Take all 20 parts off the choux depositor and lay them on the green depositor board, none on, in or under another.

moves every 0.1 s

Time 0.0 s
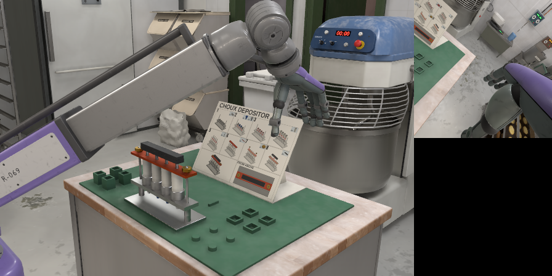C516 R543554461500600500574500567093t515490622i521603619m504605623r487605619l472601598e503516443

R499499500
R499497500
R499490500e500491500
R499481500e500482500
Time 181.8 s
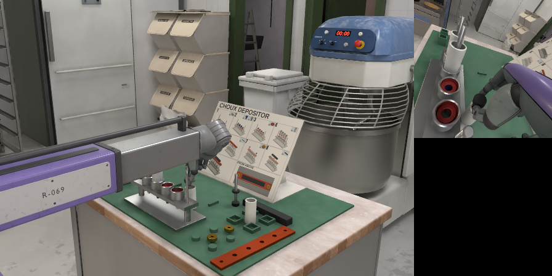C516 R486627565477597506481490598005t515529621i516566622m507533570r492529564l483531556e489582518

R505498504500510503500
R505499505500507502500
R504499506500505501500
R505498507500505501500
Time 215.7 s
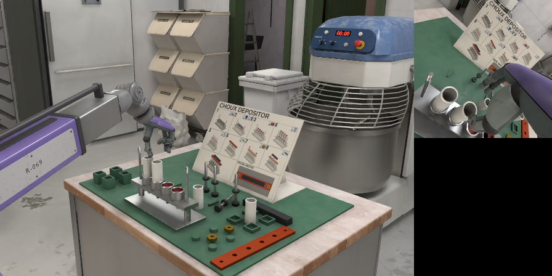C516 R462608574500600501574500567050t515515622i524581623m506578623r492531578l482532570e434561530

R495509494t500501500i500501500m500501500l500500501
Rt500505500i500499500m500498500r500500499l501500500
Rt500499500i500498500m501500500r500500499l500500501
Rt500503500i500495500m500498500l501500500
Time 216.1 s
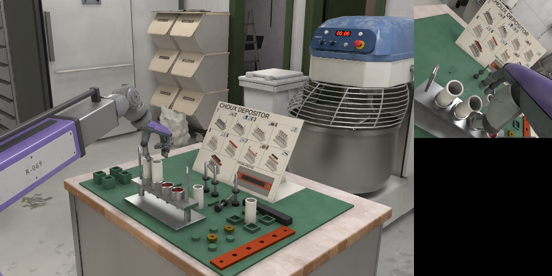C516 R460610573500600500575500567046t515518622i524580623m506577623r492531578l482532570e432563529

Rt500498500i500499500m500502500l500500501
R500501498
R500506498
R500510498
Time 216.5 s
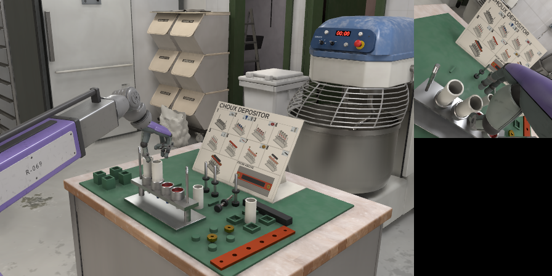C516 R460611573500600500575500567048t515516622i524579623m506579623r492531578l482532570e432564529

R500512499
R500511499
R500510499
R500507498
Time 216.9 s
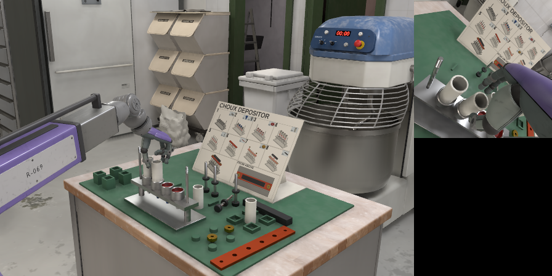C516 R460616573500600500575500567048t515516622i524579623m506579623r492531578l482532570e432568529

hold
hold
R500499499t500501500i500498500m500499500
Rt500505500i500495500m500495500
hold
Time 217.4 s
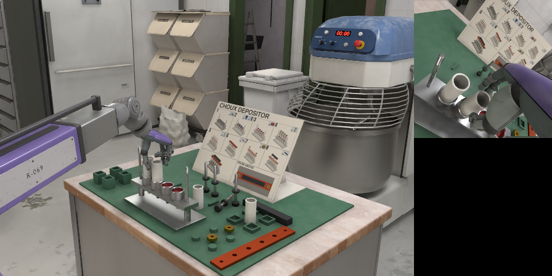C516 R460617573500600500575500567047t515516622i524578623m506579623r492531578l482532570e432569529

Ri500495500m500495500
Rt500503500i500495500m500495500
Rt500503500i500496500m500496500
Rt500503500i500495500m500496500
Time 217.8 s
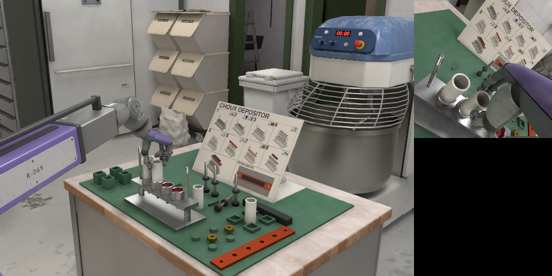C516 R460617573500600500575500567034t515522622i524570623m506571623r492531578l482532570e432569529

Rt500504500i500495500m500496500
Rt500504500i500495500m500496500
Rt500499500i500501500m500495500
Rt500504499i500498500m500499500
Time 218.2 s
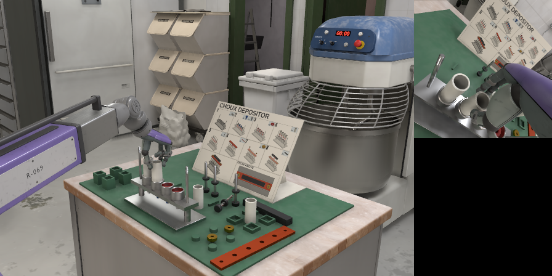C516 R460617573500600500575500567030t515523622i524567623m506567623r492531578l482532570e432569529

Rt501510498i499495499m500498499r500500497l501500498
Rt501513497i499494499m500497498r500499496l502499496
Rt500509498i499495499r500499496
Rt500510498i499494499m500495499r500499496l502500496
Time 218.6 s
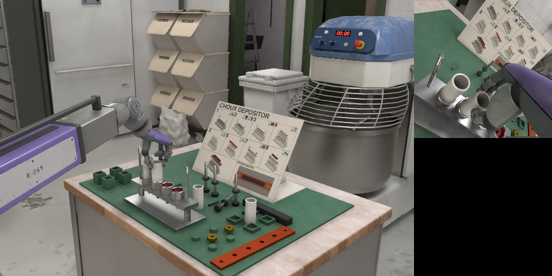C516 R460617573500600500575500567028t515524622i524567623m506568623r492530575l483531567e432569529

Rt501510498i499493499r500499496l502500496
Rr500499496l501499496
Rm499494498r500499496l501499496
Rt501511497r500499496l500500497
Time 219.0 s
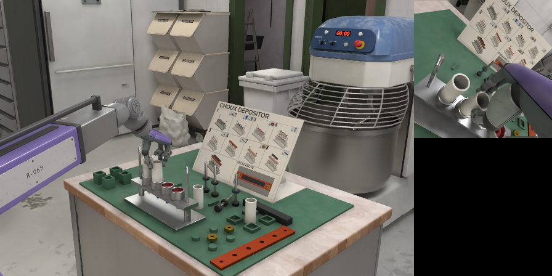C516 R460617573500600500575500567028t515524622i524567623m507568623r492529571l484530562e432569529

Rr500499496l500500498
Rt501512497r500499496l500500498
Rr500500496l500501498
hold
Rr500500497l501501499
R500495499t502513497r500500497
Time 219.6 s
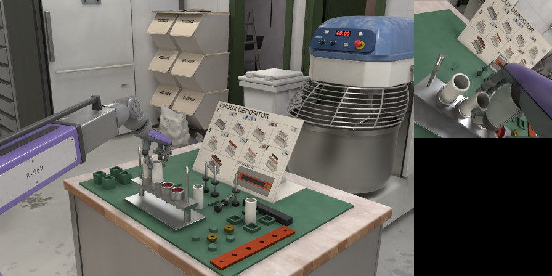C516 R460617573500600500575500567028t515524622i524567623m506567623r492528565l483531557e432569529

R500488499i499493499m500494498
R501482500
R504480501i499492498
R511483506t501514496
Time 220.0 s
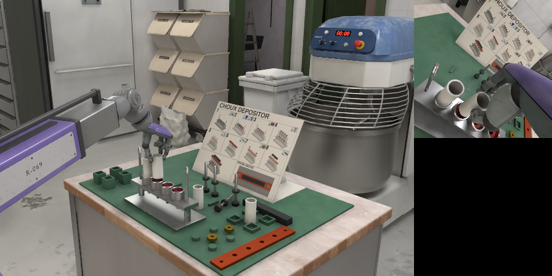C516 R461611574500600500575500567028t515524622i524566623m506567623r492528564l483531556e433564529

R520490513
R531497520
R541502525
R545507525
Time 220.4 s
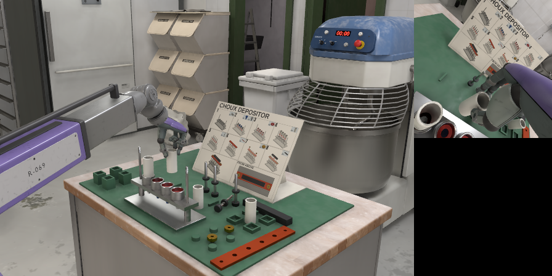C516 R474610582499600499575501567027t515524622i524566623m506567623r492528564l483531556e443563537

R542513522
R534520517
R524529511
R514538505
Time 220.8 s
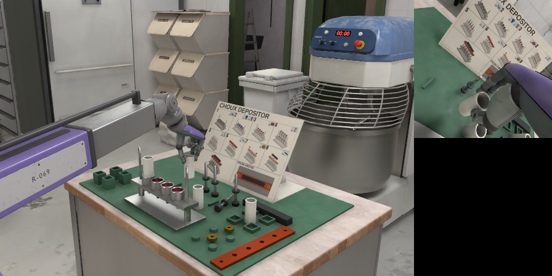C516 R487620589499600499575501567027t515524622i524566623m506567623r492528564l483531556e456569545

R506544501
R502542499
R500533498
R500522498
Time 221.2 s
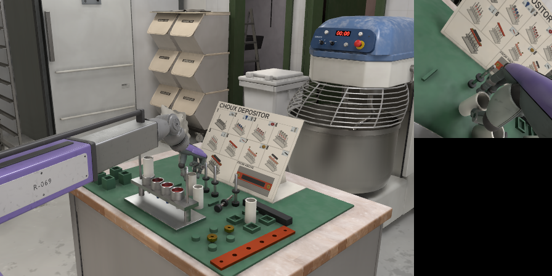C516 R488635589500600500575501567027t515524622i524566623m506567623r492528564l483531556e457583546

R499516498
R499511498
hold
hold
hold
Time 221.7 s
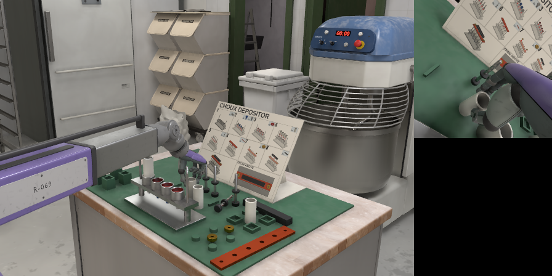C516 R487639589500600500575500567027t515525622i524566623m506567623r492528564l483531556e457588546

Rt500507499i500496500m500497499r500500499
Rt500501500i500501500m500499500r500500499
Rt500499500m500501500r499500500
Rr499500500
Rt500499500i500500499m500501500r500500499
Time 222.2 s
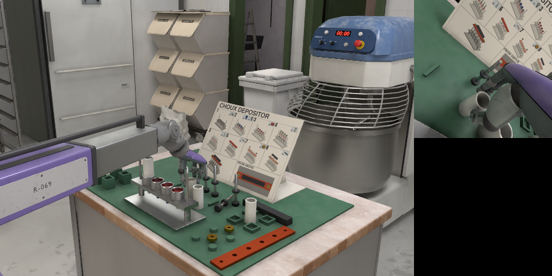C516 R487639589500600500575500567031t515523622i524568624m506569623r492528565l483531556e457588546

Rt500499500i500501500m500501500r500500499
R500499499t500495500i500507500m500505500r500500501l500500501
Rt500493500i500511499m500509500r500501505l499500502
Rm500508500r500501506l499500506
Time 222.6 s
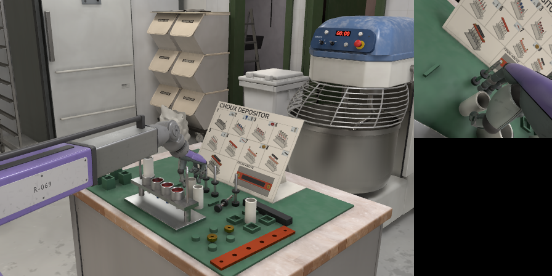C516 R487639589500600500575500567044t515517622i524576623m506576623r492529568l483531558e457588546

Rt500497500l500501510
Rr499502508l500501507
Rr499501503l500501504
Rr499501503l500501502
Rr500501503l500501502
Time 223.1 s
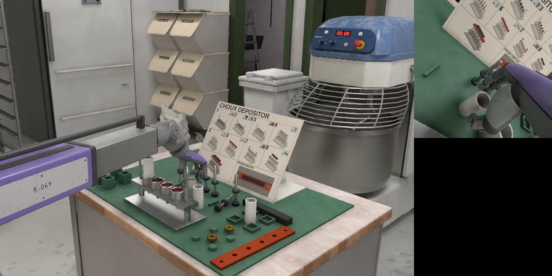C516 R487639589500600500575500567048t515516622i524579623m506579623r491531575l482532566e457588546

R500495498r500501503l500501502
R500487498l500500502
R500475499l500500503
R498464500
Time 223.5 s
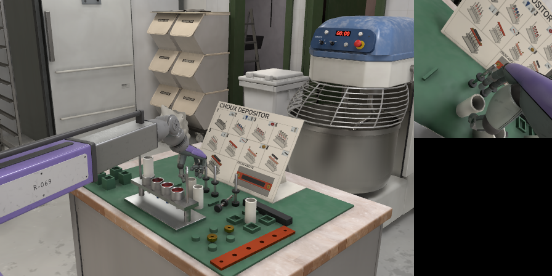C516 R487633589500600500575500566048t515516622i524579623m506579623r491531578l482533569e457584546

R493457502
R485454505
R476456508
R470459509
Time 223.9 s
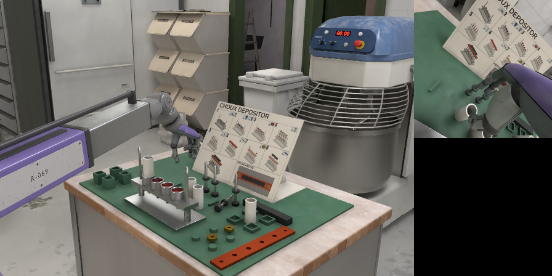C516 R481616592500600500575500567048t515516622i524579623m506579623r491532578l482533570e452569548

R467466505
R464473498
R461483488
R457491480
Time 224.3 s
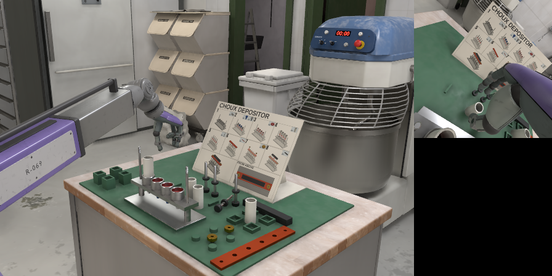C516 R466607591500600500575500566048t515516622i524579623m506579623r491532578l482533570e440560547

R459497477
R466499479
R475503484
R484508488
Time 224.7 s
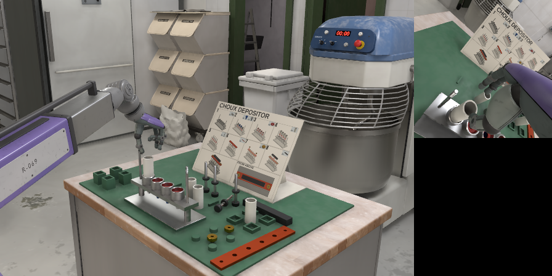C516 R453608584500600500575500566048t515516622i524579623m506579623r491532578l482533570e428561539

R491509493
R496505496
hold
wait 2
R500504499
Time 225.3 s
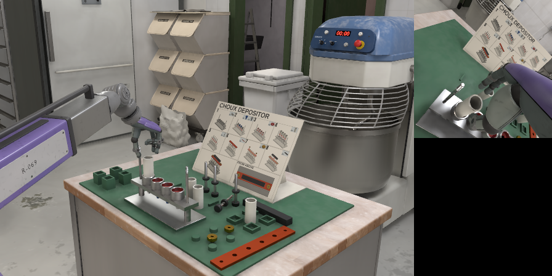C516 R452610583500600500575500567048t515516622i524579623m506579623r491532578l482533570e426563538

R500509499
R500512499
R501512498
R501510498
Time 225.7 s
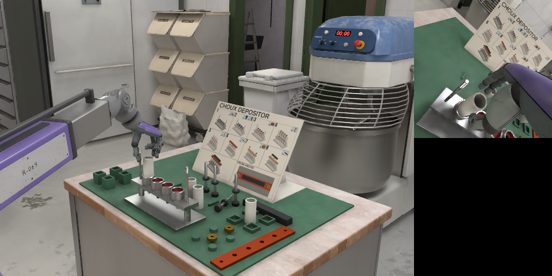C516 R452615583500600500575500567048t515516622i524579623m506579623r491532578l482533570e426567538

R500509498
R500505499
hold
hold
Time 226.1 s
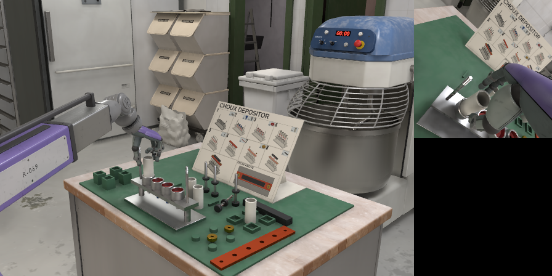C516 R452617583500600500575500567048t515516622i524579623m506579623r491532578l482533570e426569538

Rt500503500i500496501m500496500
Rt500505500i500495501m500494500
Ri500495500m500494500
Ri500494500m500494500
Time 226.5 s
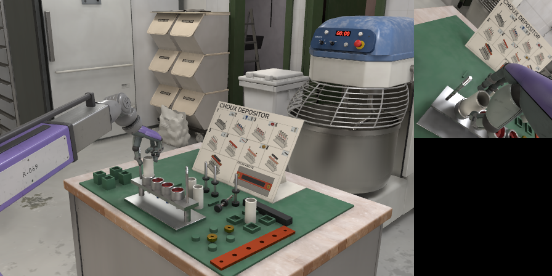C516 R452617583500600500575500567039t515519622i524575623m506573623r491532578l482533570e426569538

Rt500503500i500492500m500494500
Rt500504500i500492500m500494500
Rt500505500i500491499m500494500
Rt500502500i500491499m500494500
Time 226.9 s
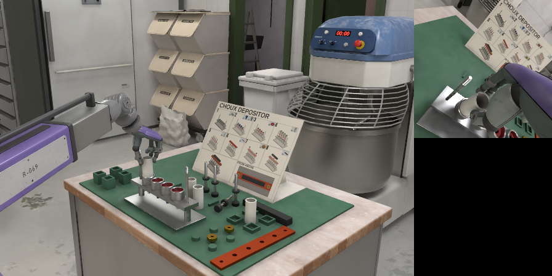C516 R452617583500600500575500567029t515521623i524566623m506566624r491532578l482533570e426569538

Rt500505499i499496500m500498499
Rt501511497i499496499m500498498r500499497l501499498
Rt502517496i499494499m500496498r500499496l501499496
Rt502515496m500495498r500499496l502499496
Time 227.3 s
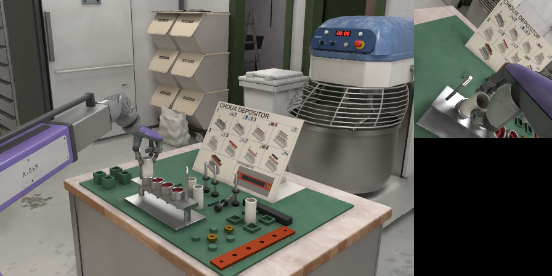C516 R452617583500600500575500567028t515523622i524566623m506566623r491531576l483532567e426569538

Ri499491498m500493497r500499496l502499496
Rr500499496l501499496
Ri498491498m500493498r500499496l501499496
Rr500499496l501499496
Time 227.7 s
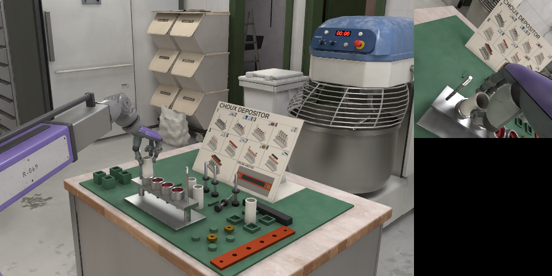C516 R452617583500600500575500567027t515523622i524565623m506565623r492529572l484530562e426569538

Rr500499496
R500498499
R500491499r500499496l500501499
R500484499
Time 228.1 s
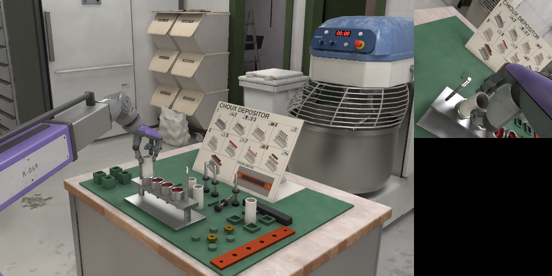C516 R452615583500600500575500567028t515523622i524565623m506565623r492528568l484530559e426568538

R503480500r500500496l500501499
R507482503
R516487509
R526494516r500500497l500500499
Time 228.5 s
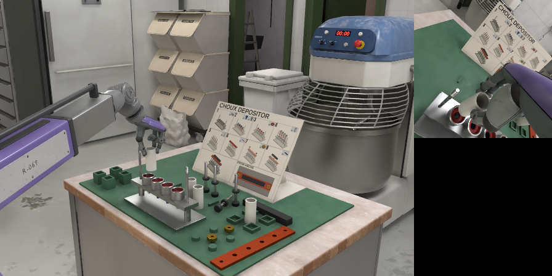C516 R456610586500600500575500567028t515523622i524565623m506565623r492528566l484531557e428563540

R538500521
R546504523
R546510521
R540515517
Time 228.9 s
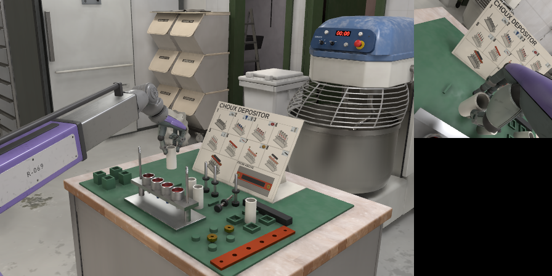C516 R471612593499600499575501567028t515523622i524565623m506565623r492528565l483531556e443564549

R530524511
R520533506
R510541502
R504544500
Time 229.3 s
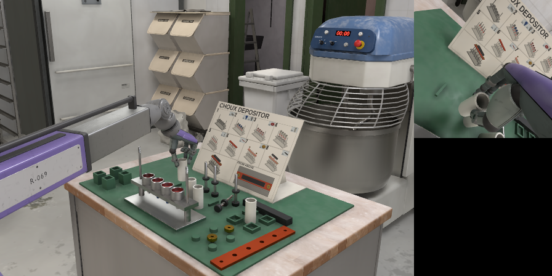C516 R480627597499600499575501567028t515523622i524565623m506565623r492528565l483531556e451575553

R500537499
R500528498
R500519498
R500514498
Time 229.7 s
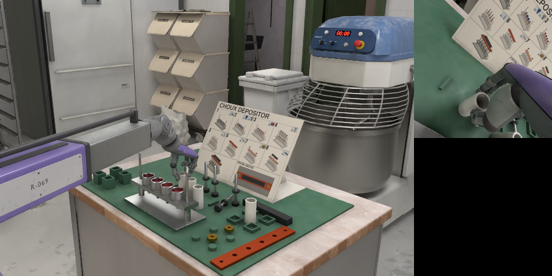C516 R480638597500600500575500567027t515523622i524565623m506565623r492528565l483531556e451586553

hold
R499502499
hold
R500499499
hold
Rt501507498i499496499m500497499
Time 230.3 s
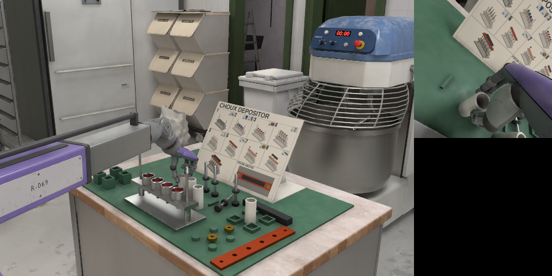C516 R480639597500600500575500567027t515523622i524565623m506565623r492528565l483531556e451588553

Rt500501500i500501500m500501500r500500499
Rt500499500r500500499
Rr499500500
Rt500499500i500501500m500501500r499500500
Rt500499500r501500500
Rt500495500i500505500m500505500r501500500l500500501
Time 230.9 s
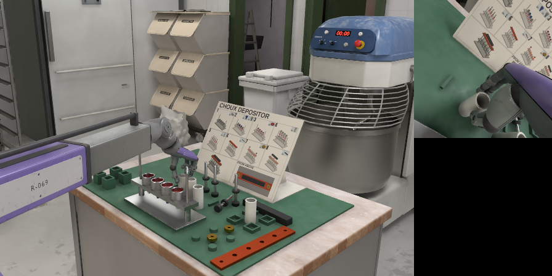C516 R480639597500600500575500567032t515520622i524567623m506568623r492528565l483531556e451588553

Rt500493500i500511500m500510500r500500504l499500505
Ri500511500m500510500r499502509l499501510
Rt500497500
Rt501500500r500501505l500501504
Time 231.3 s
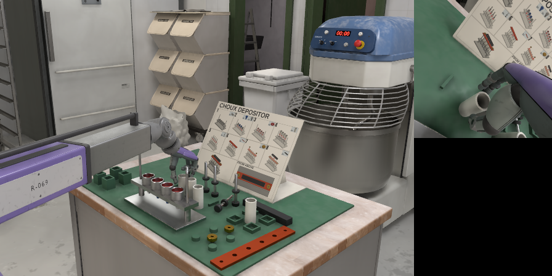C516 R480639597500600500575500567048t515514622i524578623m507577623r492529572l482531563e451588553

Rt500502500r500501503l500501502
Rt500502500r500501503l500501505
Rr499501503
R500494498
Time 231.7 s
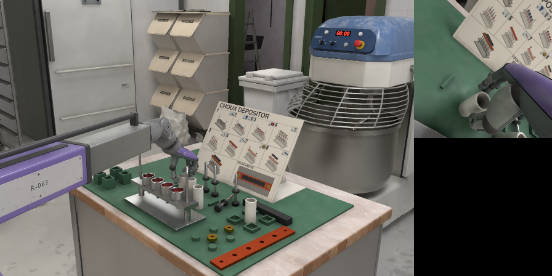C516 R480639597500600500575500567048t515516622i524579623m507579623r491531578l482532569e451588553

R500486499
R499472499l500500501
R498459498
R494451496t500496500i500504500m500505500
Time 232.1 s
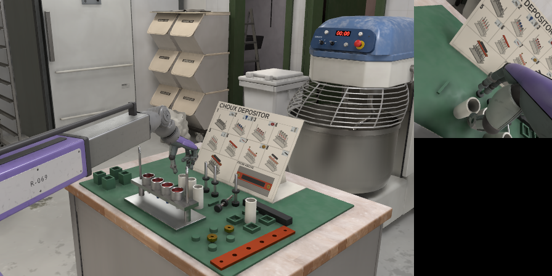C516 R480628597500600500575500567048t515516622i524579623m507579623r491531578l482532570e451580553

R488451494t500492500i500508500m500508500
R483458489501501499500t500489500i500510500m500511500
R483469483t500490500i500509499m500510500
R486482474503502497500
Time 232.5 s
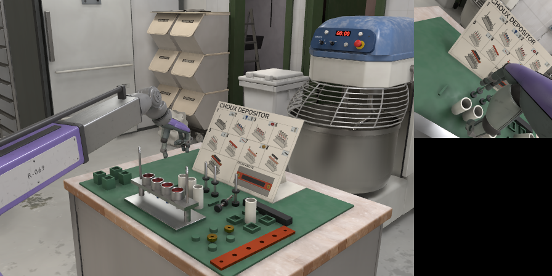C516 R474613593501600501575499566072t515504622i524591623m507591623r491531578l482532570e445566549

R491494463504502494500
R495504451506503492500
R499511444507504491500
R501515442508505490500
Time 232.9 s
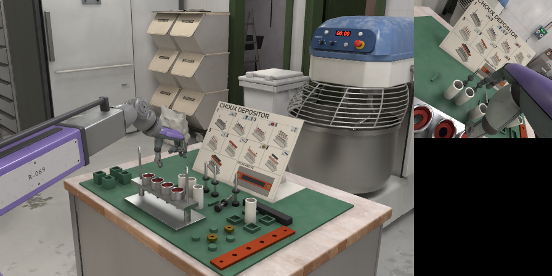C516 R472615574512599509577484561075t515503622i524592622m507593623r491531578l482532570e437570530

R502516442508505490500
R502516445508504490500
R501515452508504490500
R501514464508503489500
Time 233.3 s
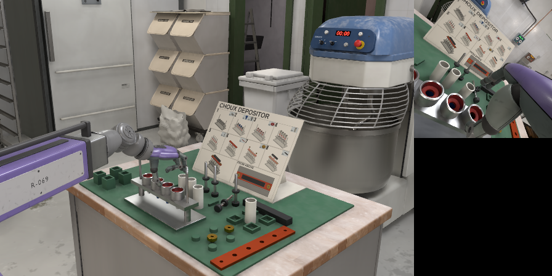C516 R473621555527594519577467554075t515503622i524592622m507593623r491531578l482532570e430581506

R501514477509502487500
R502514488510502485500
R501515495511501484500
R500514498511500484500
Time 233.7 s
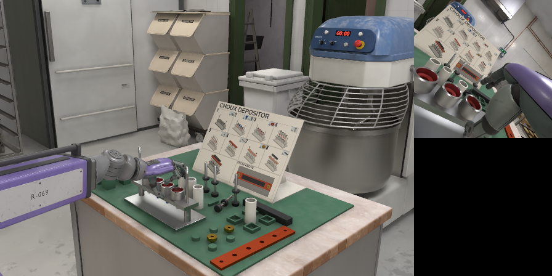C516 R474627551546583531569445547075t515503622i524592622m507593623r491531578l482532570e424594497

R500512499510500486500
R500508500508500490500
hold
hold
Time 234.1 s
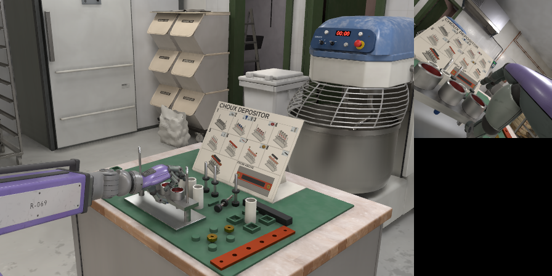C516 R474629551555575538562433542075t515503622i524592622m507593623r491531578l482532570e422604496

hold
R500502498502500496500
R499505497505500492500
R498508496508500488500
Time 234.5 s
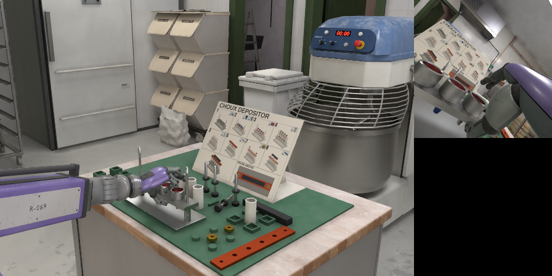C516 R474631551560569541557428539075t515503622i524592622m507593623r491531578l482532570e421607495

R497509497510500486500
R497510497511500485500
R497510498511500485500
R498510498511500485500
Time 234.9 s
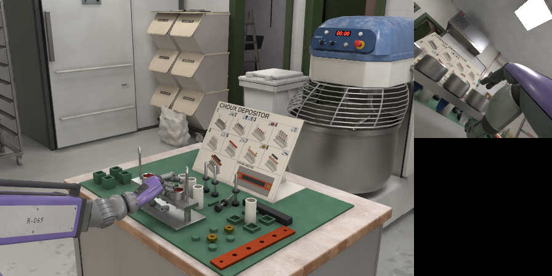C516 R473633550571552548543414529075t515503622i524592622m507593623r491531578l482532570e419621494

R499510498511500485500
R500511498510500486500
R501511499510499486500
R501509500509499487500
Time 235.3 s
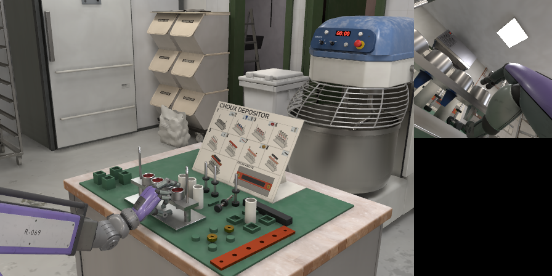C516 R473637551579527555522404515075t515503622i524592622m507593623r491531578l482532570e420636496

R502507500508500489500
R505504502
R509502505t500502500i500498501m500499500
R510499506i500499500m500500499
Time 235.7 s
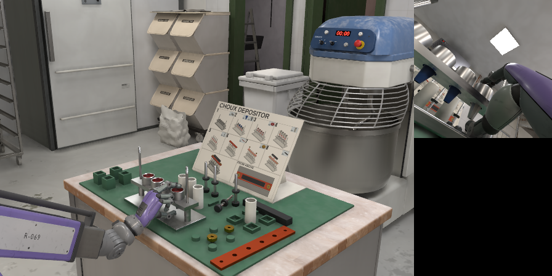C516 R475639552581518556515402510073t515504622i524591622m507593623r491531578l482532570e423643499

R510498505501500499500t500506500i499497501m500498500r500500498l501500499
R505498501502500497500t500511500i499495501m500495500r501499496l502499496
R500497498503500495500t501512499i499494501m500494500
R497497497504500494500t501510499i500495501m500495500r500499496l502499496
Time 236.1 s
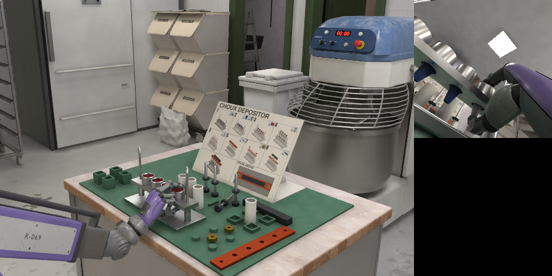C516 R477638553582512556510401507057t515514622i523586623m507587623r492530575l483531566e426645501

R497496497505500494500t500507499i500496500m500496499r500499496l501499496
R498496497504500495500t500505499i500497500m500496499r500499496l501499496
R498496498503500496500t500505500i500496500m500496500r500499496l501499496
R499497498502500497500t500506499i500495500m500496500r500499496l501500497
